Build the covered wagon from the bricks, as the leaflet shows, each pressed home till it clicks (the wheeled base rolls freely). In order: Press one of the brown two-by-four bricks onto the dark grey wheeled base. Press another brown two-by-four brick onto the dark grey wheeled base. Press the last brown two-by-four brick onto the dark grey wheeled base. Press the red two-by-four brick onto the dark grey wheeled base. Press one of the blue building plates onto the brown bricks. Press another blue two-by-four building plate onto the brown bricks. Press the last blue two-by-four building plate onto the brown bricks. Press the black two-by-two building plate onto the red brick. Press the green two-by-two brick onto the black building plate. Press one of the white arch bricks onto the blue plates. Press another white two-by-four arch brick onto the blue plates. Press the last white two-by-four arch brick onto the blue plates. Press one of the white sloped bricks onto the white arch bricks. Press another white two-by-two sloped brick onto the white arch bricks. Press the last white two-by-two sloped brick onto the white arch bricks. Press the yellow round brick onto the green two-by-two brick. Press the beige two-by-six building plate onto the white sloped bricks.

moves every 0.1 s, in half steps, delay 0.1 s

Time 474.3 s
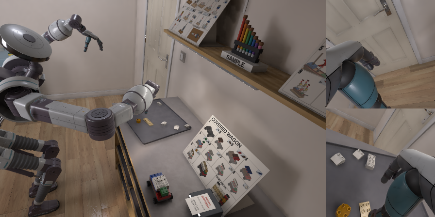C531 R495683551500600499494501600046t522513653i522603655m508554593e453627421 L366627674500600500423500437119t521514652i530370654m506370654e248631667

R468502604502480499500e524500589
R468510597500482500500e521504590
R470508592500484500500e516506584
R472506585502486499500e511504575
R475520567502490499500e508512563
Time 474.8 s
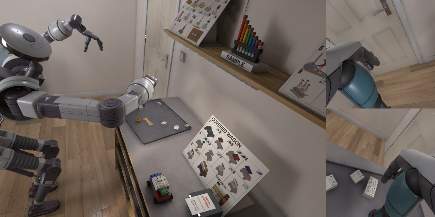C531 R487685577500600499477501597046t522513653i522603655m508554593e459628445 L366627675500600500423500437119t521514652i530370654m506370654e247630667

R483524551502492499500e505514543
R489536528e503520526
R496534512500498500500e502518512
R500520504e500508500
R496520500e500510500
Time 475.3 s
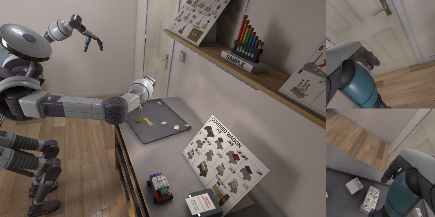C531 R483693587500600499472501596046t522513653i522603655m508555593e461632456 L366627675500600500423500437119t521514652i530370654m506370654e247630667

Re499502498
R500502500
hold
hold
hold
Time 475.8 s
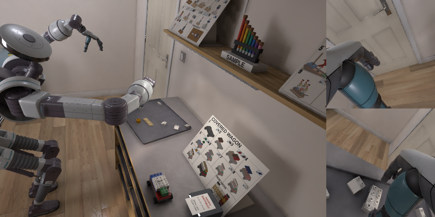C531 R483694587500600499472501596046t522513653i522603655m508555593e461633456 L366627675500600500423500437119t521514652i530370654m506370654e247631667

R499504498
R501508497
R501512497
R502512499
R502512499502500499500
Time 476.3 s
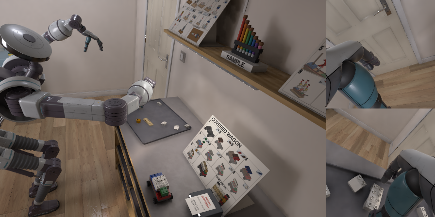C531 R483696586500600499472501596046t522513653i522603655m508555593e461634456 L366626675500600500423500437119t521514652i530370654m506370654e247631667

R502510499
R499510498
R499510498
R499512498
R500514500
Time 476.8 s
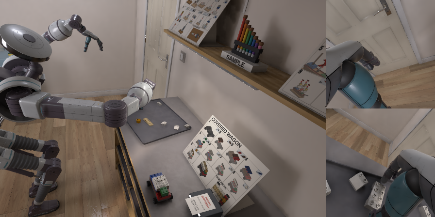C531 R483699586500600500472500596046t522513653i522603655m508555593e461636455 L366626675500600500423500437119t521514652i530370654m506370654e247631667

R501512502
R501510502
R501506502
R498506501
Re501494502
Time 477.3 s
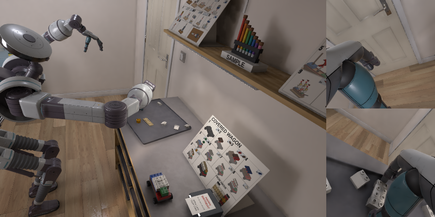C531 R483702587500600500472500596046t522513653i522603655m508555593e461638456 L366626675500600500423500437119t521514652i530370654m506370654e247631667

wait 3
Rt500502500i500498500
Rt500501500i500499500
Rt500507500i500493500m500500499
Rt500501500i500499500m500499500
Rt500503500i500497500m500499500
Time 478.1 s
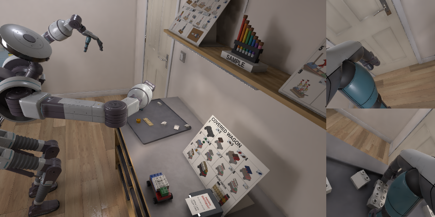C531 R483702587500600500472500596043t522515653i522601655m508555593e461637456 L366626675500600500423500437119t521514652i530370654m506370654e247631667

Rt499500500i500501500m500500501
Rt500501500i500498500
Rt500504500i500496500
R502498499t501509499i501490499m500500498
Rt501520498i502481498m500499496
Rt502526496i503475496
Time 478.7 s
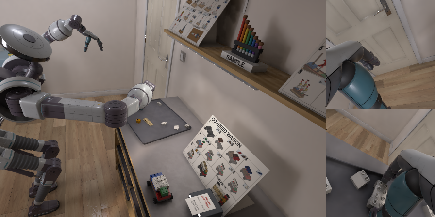C531 R483702587500600500472500596038t521518653i522598655m508554593e461637456 L366626675500600500423500437119t521514652i530370654m506370654e247631667

Rm500500496
Rt502527495i504474495m500500496
R500498500m500500496
Rm500500496
hold
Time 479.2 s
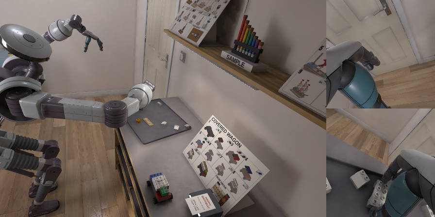C531 R483702586500600500472500596036t521519653i523597655m508554586e461637456 L366626675500600500423500437119t521514652i530370654m506370654e247631667

Ri502473495m500500496
hold
Rm500501497
hold
Rm500501498
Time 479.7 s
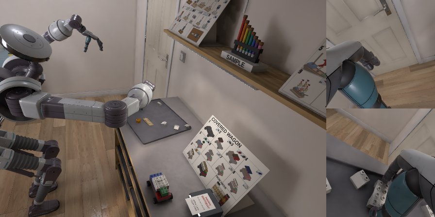C531 R483701586500600500472500596036t521519653i521597655m508554580e461637456 L366626675500600500423500437119t521514652i530370654m506370654e247631667

R500494500
R500488500
R500478500
R499468498
R500456494500502500500
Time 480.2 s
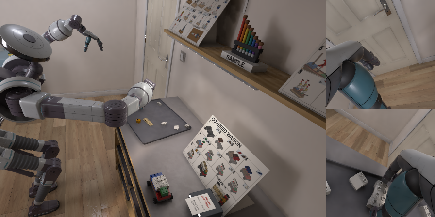C531 R483698586500600500472500596037t521519653i521597655m508555579e461636455 L366627675500600500423500437119t521514652i530370654m506370654e247631667

R503448486500504500500e498470488
R509444471501506502500e495466470
R514446452501510502500
R523464430498514501500
R530474414500516500500e486484420
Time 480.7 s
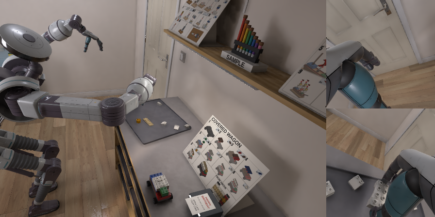C531 R485685578500600500478500598037t521519653i521597655m508555579e460629449 L366627675500600500423500437119t521514652i530370654m506370654e247630667

R531488405500518500500e483492413
R531490404500520500500e478494412 Le503502501
R530498402499520503500e475498413
R533488405500522500500
R531500404498524501500
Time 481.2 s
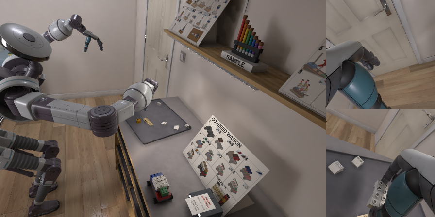C531 R494681553500600501496499600037t521519653i521597655m508555579e455626425 L367626675500600500423500437119t521514652i530370654m506370654e247630667

R533498405498524501500
R533496405498524501500e466498425
R531496404500526500500e462496425
R528494402500526500500e457502424
R530490402500526500500e457502430
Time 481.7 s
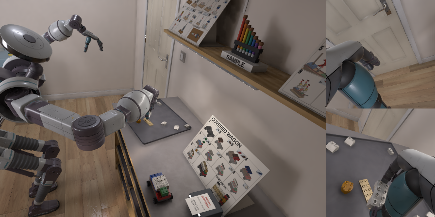C531 R503680524500600501522499598037t521519653i521597655m508555579e443627400 L367626675500600500423500437119t521514652i530370654m506370654e248631667

R530496402498528501500e459504436
R531498404498528501500e459508441
R529496406498528501500e458508443
R527492405500528500500e457506446
R524492404500528500500
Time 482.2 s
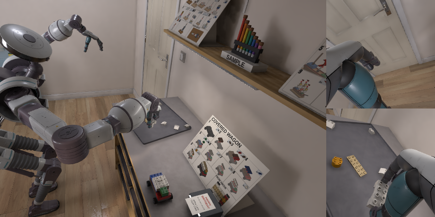C531 R510679501500600500544500590037t521519653i521597655m508555579e434629387 L367626675500600500423500437119t521514652i530370654m506370654e247631667

R525494401498528501500
R525496401498528501500
R525496401497528499500
R521498401499528498500
R519496401500526500500
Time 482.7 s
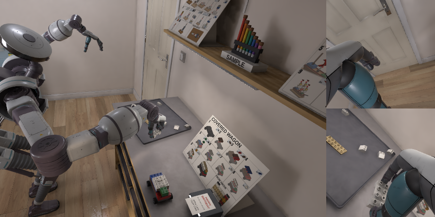C531 R517678474500600500566500575037t521519653i521597655m508555579e422632374 L366627675500600500423500437119t521514652i530370654m506370654e247630667

R517498400498524501500
R517498400497524499500
R512496400499524498500t501527495i504473495m500501500
R508494399500524500500
R505492398498522501500
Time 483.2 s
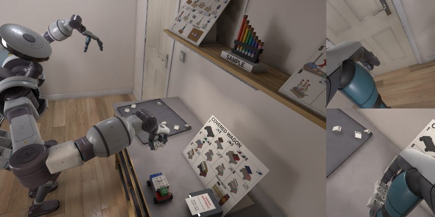C531 R520677447500600501581500558037t521519653i521597655m508556579e410636365 L366627675500600500423500437119t521514652i530370654m506370654e247630667

R504494401498520501500
R501496404500518500500e459514477
R500496406500516500500e462518478 Le503504503
R500500413498514501500e465516481
R500508425498512501500e471512485 Le501500502
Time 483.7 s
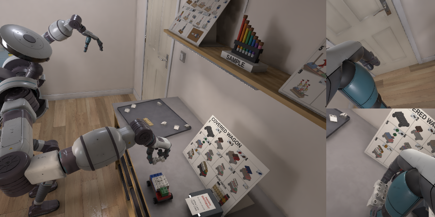C531 R521676421500600501590500543037t521519653i521597655m508556579e399639358 L366626675500600500423500437119t521514652i530370654m506370654e248631667

R500528447498508501500
R502540470
R502542489
R501532497499502498500
R500522500
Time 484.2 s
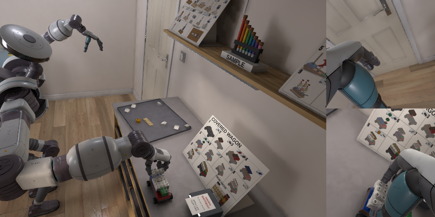C531 R521684411499600500592501539037t521519653i521597655m508556579e394641355 L366626675500600500423500437119t521514652i530370654m506370654e248631667

R500512500
R500506500
hold
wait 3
R500502500
R499504498
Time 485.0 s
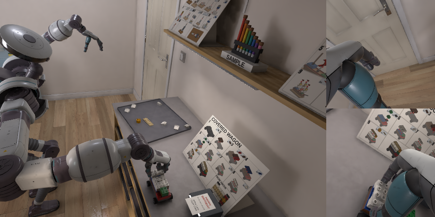C531 R521686411500600500592500538037t521519653i521597655m508556579e394641355 L366626675500600500423500437119t521514652i530370654m506370654e248631667

R501506497500502500500
hold
R500502500
hold
hold
hold
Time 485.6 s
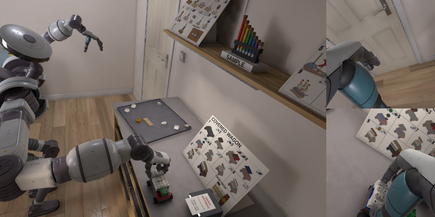C531 R521687411500600500593500538037t521519653i521597655m508556579e393641355 L366626675500600500423500437119t521514652i530370654m506370654e248631667

R500500500502500499500
R502500499503502501500
hold
R500502500
R500504500
R500504500
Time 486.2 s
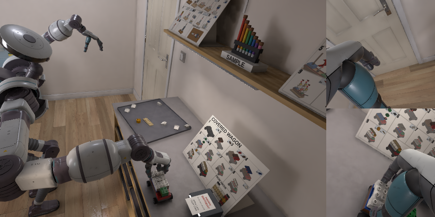C531 R521687410499600501593500537037t521519653i521597655m508556579e394641355 L366626675500600500423500437119t521514652i530370654m506370654e248631667

R500504500
hold
R500504500
hold
R500504500
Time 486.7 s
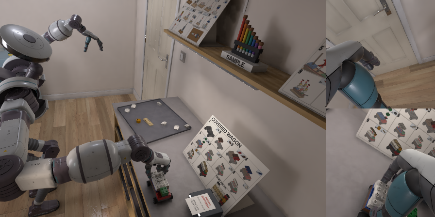C531 R521688410500600501593500537037t521519653i521597655m508556579e394641355 L366626675500600500423500437119t521514652i530370654m506370654e248631667

R500506500
R500508500
R500500500
hold
hold
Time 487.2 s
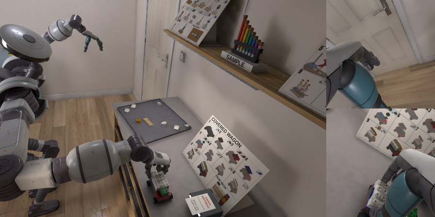C531 R521688411500600501593500537037t520519653i522597655m508556579e394641355 L366627675500600500423500437119t521514652i530370654m506370654e248631667

Rt503527495
hold
hold
hold
R500502500
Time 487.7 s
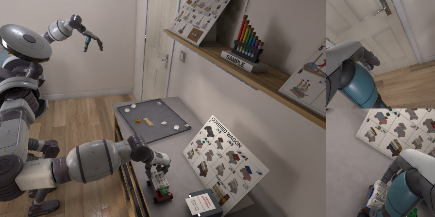C531 R521688411500600501593500537037t521519653i522597655m508556579e393641355 L366626675500600500423500437119t521514652i530370654m506370654e248631667

R500508500
R500512500
R499518498500500500500
R501520497
R501520497
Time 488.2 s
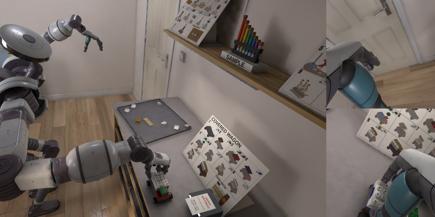C531 R521689411500600501593499537037t521519653i522597655m508556579e393641355 L366627675500600500423500437119t521514652i530370654m506370654e248631667

R502520499
R502522499
R501524497
R501526497
hold
